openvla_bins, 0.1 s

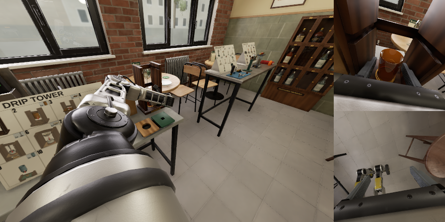R 397 335 -17, 0 81 58, 50 50 -71, 110. L -114 -94 791, -59 -19 79, 79 -36 50, 69. Base. Head 60 35. Camera 465, 0 -81 -58

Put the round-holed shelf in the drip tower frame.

128 128 128 128 128 128 255 136 132 116 128 128 128 160 128 128 128 128 128
